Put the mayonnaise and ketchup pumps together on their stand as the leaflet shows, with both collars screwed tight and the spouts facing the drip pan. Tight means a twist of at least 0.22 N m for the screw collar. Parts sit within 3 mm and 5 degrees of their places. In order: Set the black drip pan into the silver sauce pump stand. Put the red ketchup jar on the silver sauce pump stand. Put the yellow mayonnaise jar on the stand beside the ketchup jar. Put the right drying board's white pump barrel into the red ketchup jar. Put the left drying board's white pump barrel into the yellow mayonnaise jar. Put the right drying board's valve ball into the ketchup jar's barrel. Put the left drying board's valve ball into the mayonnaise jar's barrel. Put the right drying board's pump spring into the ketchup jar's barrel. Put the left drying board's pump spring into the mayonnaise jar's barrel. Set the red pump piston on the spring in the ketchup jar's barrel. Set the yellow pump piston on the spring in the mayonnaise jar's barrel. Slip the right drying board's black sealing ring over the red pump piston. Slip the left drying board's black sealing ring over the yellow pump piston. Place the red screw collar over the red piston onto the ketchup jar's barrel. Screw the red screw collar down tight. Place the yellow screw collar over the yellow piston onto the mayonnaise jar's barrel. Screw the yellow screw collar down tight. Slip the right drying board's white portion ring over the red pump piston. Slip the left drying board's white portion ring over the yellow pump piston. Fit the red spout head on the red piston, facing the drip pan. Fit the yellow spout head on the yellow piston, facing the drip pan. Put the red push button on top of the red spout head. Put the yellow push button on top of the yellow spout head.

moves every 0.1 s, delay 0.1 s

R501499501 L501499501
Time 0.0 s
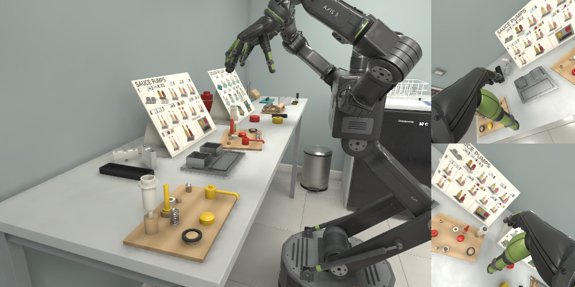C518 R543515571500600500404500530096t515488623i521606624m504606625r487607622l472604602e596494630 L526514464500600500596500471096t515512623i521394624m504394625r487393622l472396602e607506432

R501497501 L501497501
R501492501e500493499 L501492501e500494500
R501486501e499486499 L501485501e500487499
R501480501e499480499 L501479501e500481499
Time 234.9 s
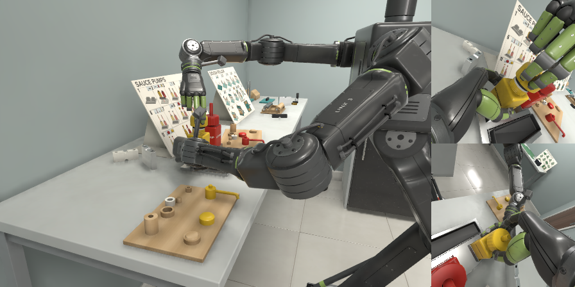C518 R487552475499600500515500401046t515516624i524577625m506577625r490543556l478542551e551503524 L486574473542532585590497456051t515486624i524420626m506419626r490457556l478458551e536546364

R501501500
R502502501
R502503501
R502504501
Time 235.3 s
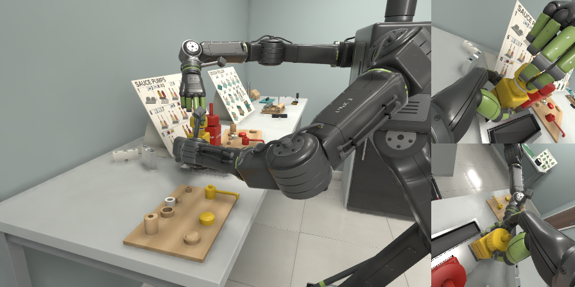C518 R487553475499600500515500401046t515516624i524577625m506577625r490543556l478542551e550503524 L486574473542532585590497456051t515486624i524420626m506419626r490457556l478458551e536546364

R502503500
R502503500
R502503500 Lt500480496m500512497
R502502500
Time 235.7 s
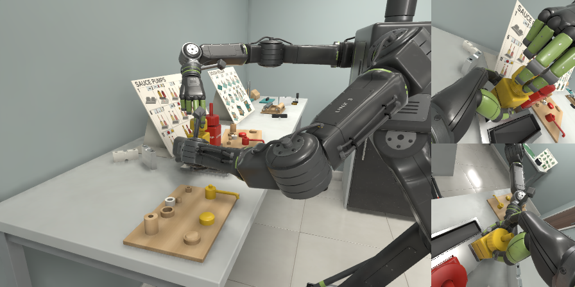C518 R487555475499600500515500401046t515516624i524577625m506576625r490543556l478542551e550505524 L486574473542532585590497456051t515486624i524420626m506419626r490457556l478458551e536546364

R502501500
R503501500
hold
hold
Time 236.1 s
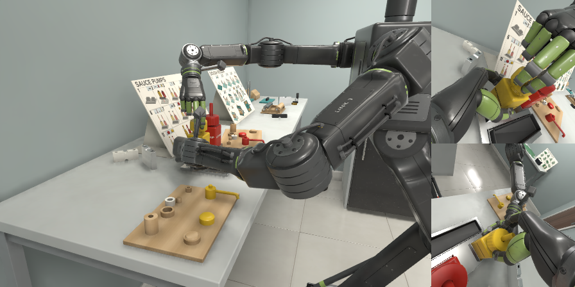C518 R487556475499600500515500401046t515515624i524577625m506576625r490543556l478542551e550505524 L486574473542533585590497456051t515486624i524420626m507420626r490457556l478458551e536546364

hold
R502501501500502500500
R502501501500505500500
R502501501500509500500
R502501501500512500500
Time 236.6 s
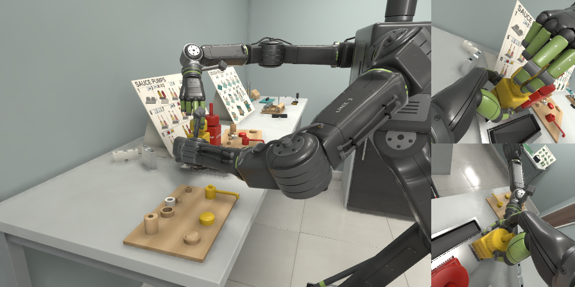C518 R487556475499600500508500400046t515515624i524577625m506576625r490543556l478542551e551505526 L486574473542532585590496456051t515486624i524420626m507420626r490457556l478458551e536546364

R502501502500515500500
R503500501499518500500e506495519
R503500501499519500500e508493519
R503501501499519500500e507492516
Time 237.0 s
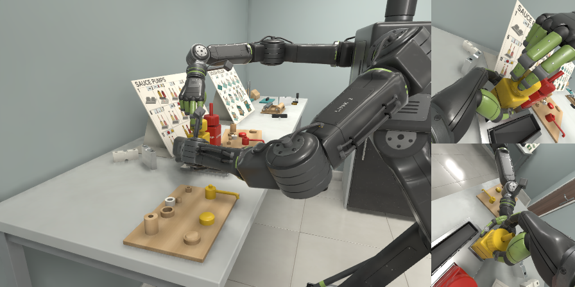C518 R487556475499600500484500401046t514515624i524577625m506576625r490543556l478542551e554502535 L486574473542532585590496456051t515486624i524420626m507420626r490457556l478458551e536546364

R503500501500519500500e507493514
R503500501500519499500t504519497i498490499m501493499e506491511
R502501501499519500500
R502501501499519500500
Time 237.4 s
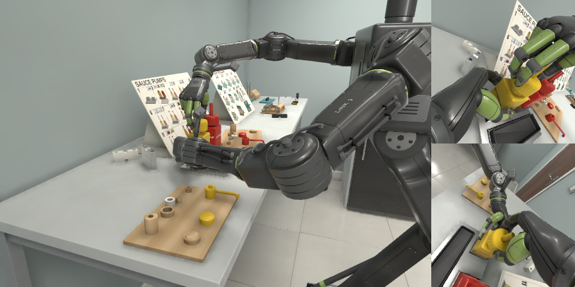C518 R487556475499600500458499409046t514516624i524577625m507577625r490543556l478542551e557498540 L487574473542532585590497456051t515486624i524420626m507420626r490457556l478458551e536547364

R502501501500518500500
R502501501500518500500
R503501500500519500500
R503501500500519499500e502477495 Lt502479497i498511499
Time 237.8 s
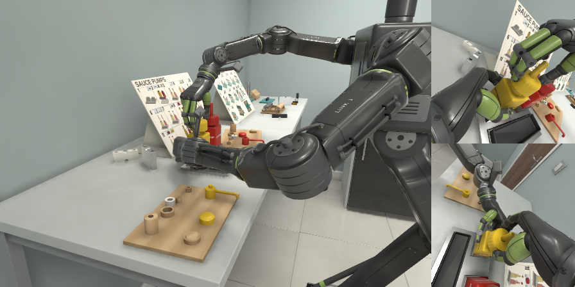C518 R487556475499600499435499424046t515516624i524577626m507577625r490543556l478542551e559491541 L487574473542532585590496456051t515486624i524420626m507420626r490457556l478458551e536547364

R502501500500519499500
R502501501501519500500
R503501501501519500500
R503501500500519500500e500486489
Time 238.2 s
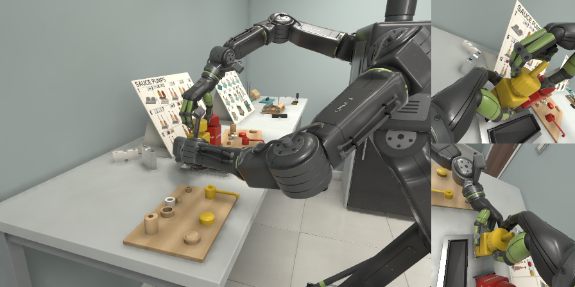C518 R487556475500600500416499445046t515516624i524577626m507577625r490543556l478542551e560479537 L486574473543532584590497456051t515486624i523420626m507420626r490457556l478458551e536546364

R503501501500519500500e499494492
R503500501500519500500e498497493
R502500500501518500500e497500493
R502500500501518500500e495504495
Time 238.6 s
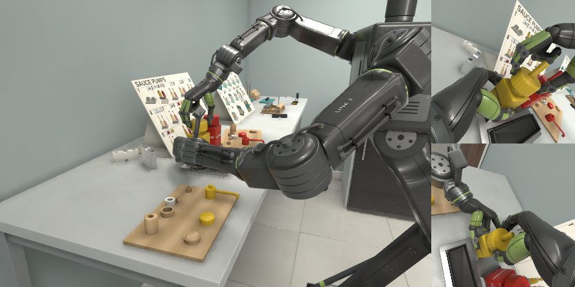C518 R487556476499600500405499470046t515516624i524578626m507577625r490543556l478542551e560477534 L486574473542532585590497456051t515486624i523420626m507420626r490457556l478458551e536547364

R503501500500519499500e495507496
R503501500500519500500e494509495
R502501500500519500500e494512495
R502501500500519499500e493512493
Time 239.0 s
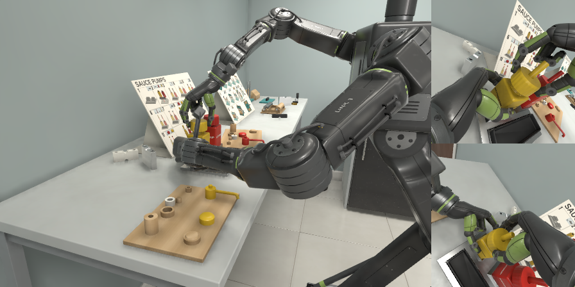C518 R487556476499600500400499497046t515516624i524578626m507577625r490543556l478542551e558480533 L486574473542532585590497456051t515486624i523420626m507420626r490457556l478458551e536547364

R502501500500519499500e493507490
R503501500501518500500
R503500500501518500500
R503500499500519499500
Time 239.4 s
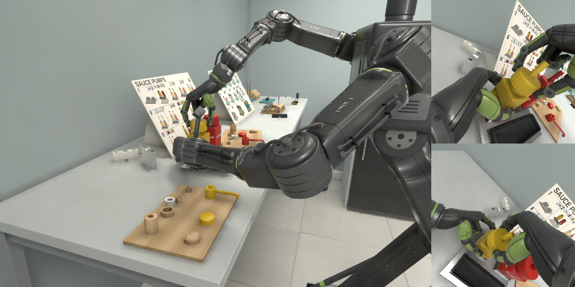C518 R488556476499600500403499524046t516516624i524578626m507577625r490543556l478542551e556481528 L486574473543532584590497456051t515486624i523420626m507420626r490457556l478458551e536546364

R503500499500519499500
R503501499500519500500
R502501500500519500500
R502500499500518499500
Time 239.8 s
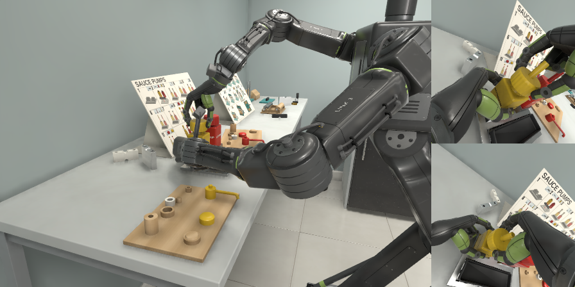C518 R488556475499600500413499550046t515516624i524578626m507577625r490543556l478542551e553482522 L486574473542532585590497456051t515486624i523420626m507420626r490457556l478458551e536546364

R502500499500518499500
R502500499500519500500e494513486
R503500499500519500500e493519488
R503501499500518499500e493520488
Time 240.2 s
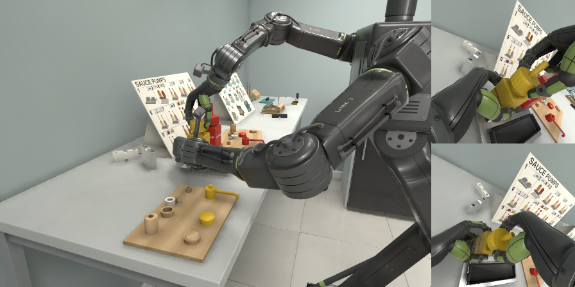C518 R488556475499600500430499572046t515516624i524578626m507577626r490543556l478542551e551486516 L486574473542532585590497456051t515486624i523420626m507420626r490457556l478458551e536547364

R502501499500516499500e494519489
R502501499500513500500e495519491
R502501499500510500500t503518497m499491498e497516493
R502501499499507499500e498512495
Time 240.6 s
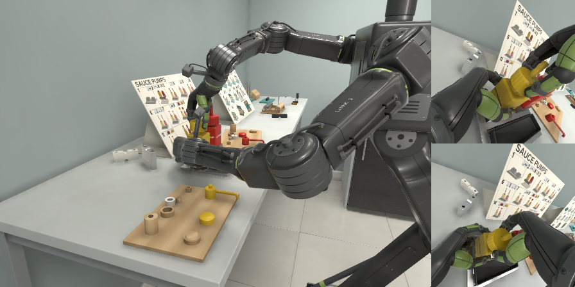C518 R488556475499600501446499584046t516516624i524578626m507577626r490543556l478542551e549493513 L486574473542532585590497456051t515486624i523420626m507420626r490457556l478458551e536547364

R502501499499504499500
hold
hold
R502500500t501513498i499491499m500494499
Rt500505500i500497500m500498500e499507500
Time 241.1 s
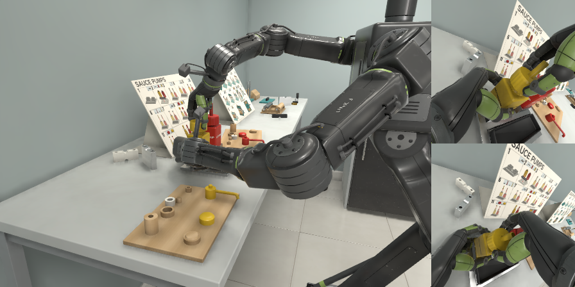C518 R488556475500600500449499586046t516516624i523578626m506577625r490543556l478542551e549494512 L486574473542532585590497456051t515486624i523420626m507420626r490457556l478458551e536546364

R501500500t500499500i500501500m500501500
R501499500500499500500t500497500i500503500m500503500e499510502
R501500500500495500500t500495500i500505500m500505500e499511505
R501500501500490500500t500486499i500513499m500514499r500500503l500498504e500513511
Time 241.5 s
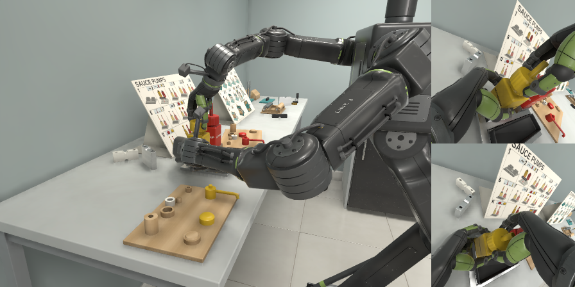C518 R488556475500600500448499585051t516514624i523580626m506579626r490543556l478542551e549497513 L486574473542533585590497456051t515486624i523420626m506420626r490457556l478458551e536546364

R502499501500484500500t499489500i500511500m500512500r500499503l500499503e502511517 Lt500479496i500510499m500512498
R502498501500479500500i500507500m500508500r500498507l501498506
R502499501500473500500i500501500m500501500r500499503l501499503
R501498501499468500500i500499500l500500502
